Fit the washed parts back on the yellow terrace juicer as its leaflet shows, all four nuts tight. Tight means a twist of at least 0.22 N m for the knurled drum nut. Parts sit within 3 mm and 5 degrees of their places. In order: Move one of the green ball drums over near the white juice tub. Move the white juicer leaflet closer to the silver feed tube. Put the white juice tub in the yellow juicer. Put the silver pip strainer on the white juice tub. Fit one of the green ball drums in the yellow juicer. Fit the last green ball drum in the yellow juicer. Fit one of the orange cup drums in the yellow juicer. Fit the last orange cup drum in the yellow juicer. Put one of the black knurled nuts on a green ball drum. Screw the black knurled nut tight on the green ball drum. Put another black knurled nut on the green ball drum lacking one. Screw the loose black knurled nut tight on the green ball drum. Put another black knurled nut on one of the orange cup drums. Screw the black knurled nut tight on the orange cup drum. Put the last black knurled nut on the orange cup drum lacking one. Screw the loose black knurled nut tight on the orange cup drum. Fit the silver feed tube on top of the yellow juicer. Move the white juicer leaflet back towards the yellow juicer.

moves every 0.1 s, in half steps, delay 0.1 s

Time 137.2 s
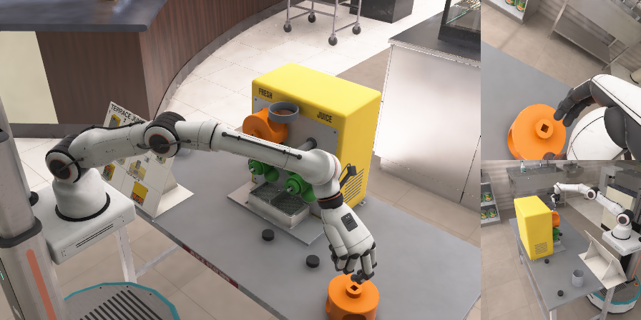C534 R572739478497600507562507422058t521527677i533606678m509606678r486557593l469555584e450666527

R520534488486492492500
R508526495491496495500
hold
hold
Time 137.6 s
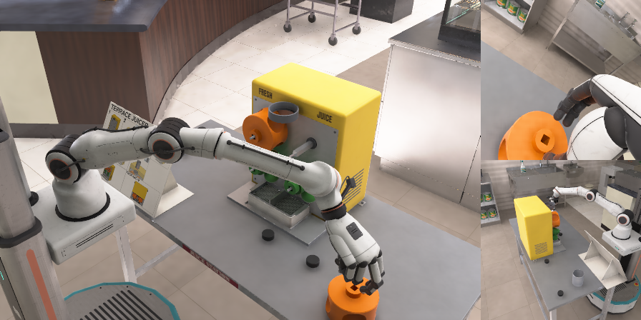C534 R575745476499600500565500424058t521527677i533606678m509606678r486557593l469555584e451668527

hold
hold
R504522501
R510546502
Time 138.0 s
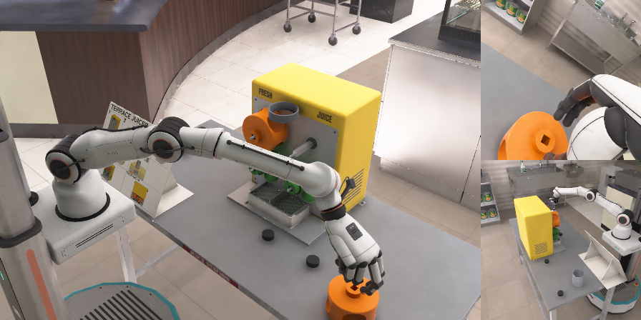C534 R576745476500600500565500424058t521527677i533606678m509606678r486557593l469555584e451668527

R507556503
R502540501
R497520501
R497506501
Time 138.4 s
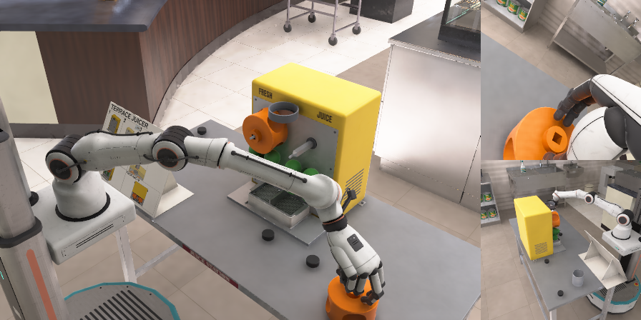C534 R577755476500600500565500424058t521527677i533606678m509606678r486557593l469555584e453674527

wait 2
Rt500505500i500496500m500495500
hold
Ri500496500m500495500
Rt500504500i500496500m500495500
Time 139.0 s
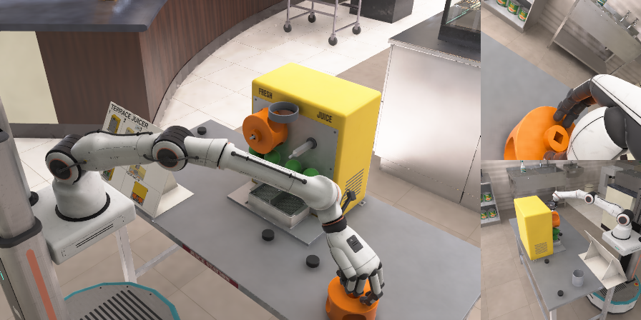C534 R577755476500600500565500424050t521531677i533602678m509601678r486557593l469555584e453674527

Rt500504500m500495500
Rt500504500i500497500m500495500
Rt500499500i500497500m500495500
Ri500497500m500495500
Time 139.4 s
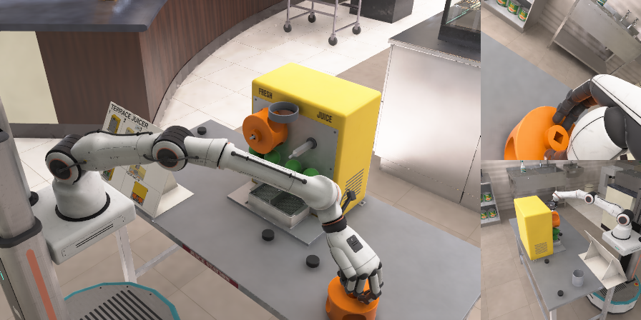C534 R577755477500600500565500424043t521532677i533598678m509595678r486557593l469555584e453674527

Ri500497500m500495500
Ri500497501m500501500
Ri500497501m500501500
Ri500495500
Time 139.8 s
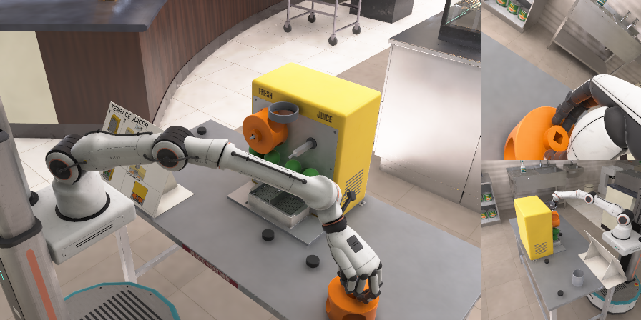C534 R577755476500600500565500424042t521531677i533594679m509593678r486557593l469555584e453674527

Ri500493500
Ri500494500
Rt500509499i500496499m500496499
Rt502524495i498490496m499490496r500501497l501501497
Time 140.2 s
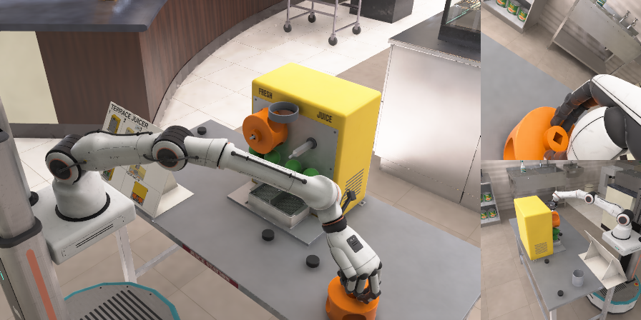C534 R577755476500600500565500424039t521531677i534590679m509592678r486557593l469555584e453674527

Rt503538489i497484493m499484493r500500496l501501496
Rt504540487i497481493m499483493r500500496
Rt504540487i497480493m499482493r500500496l501501496
Rr500500496
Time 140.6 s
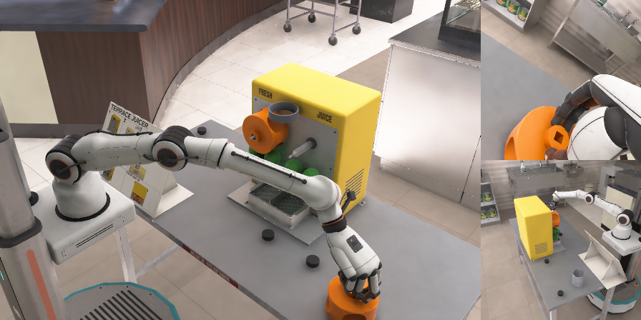C534 R577755477500600500565500424034t521535676i534589678m509591677r486557588l470556580e453674527

Rr500501496l501501497
Rr500501496l500501497
hold
Rr499501496l500501497
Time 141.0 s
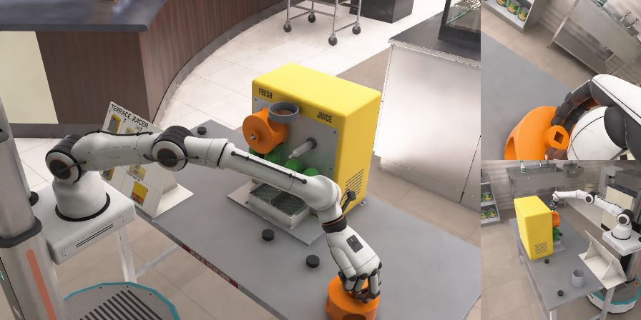C534 R577755477500600500565500424034t521535676i534589678m508591677r486558583l470558576e453674527

R496482500502502501500
R493452502504502500500t503539487r499501497l500501498
R481426510513506499500
R462416522526514499500m500481492r500502499l500501499
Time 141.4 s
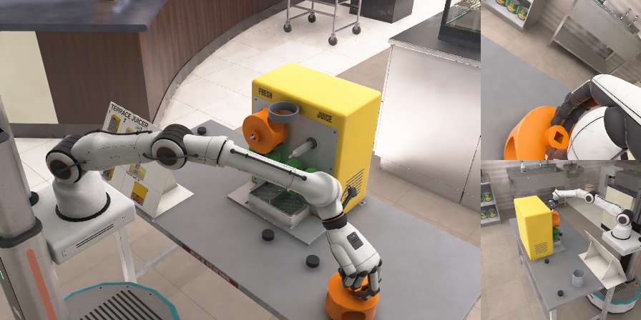C534 R576747478500600505563503423034t521535676i534589678m508591677r486559580l469559573e452669526

R444434534539520500500
R432450542548524499500
R426466548551526500500
R424468552552528503500
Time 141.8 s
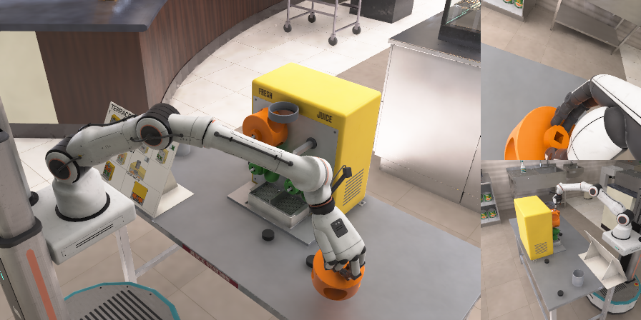C534 R563737488505593535550528418034t521535676i534589678m509592677r486560580l469560573e442652525

R423464554552528505500
R421462555552528505500
R421464555550528504500
R421466555552530505500
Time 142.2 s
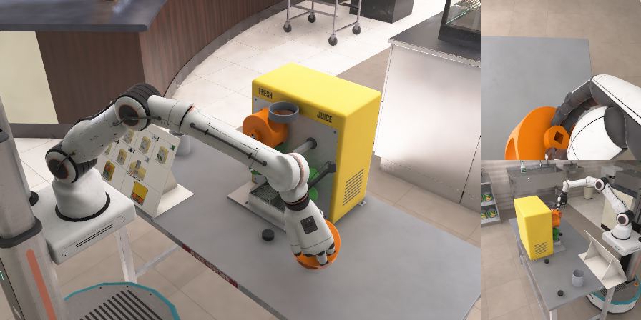C534 R547729501515575564532558425034t521535676i534589678m509592677r486560580l469560573e430637525

R427466556551528502500
R430468554551530502500
R432468553551532502500
R433468556551532502500
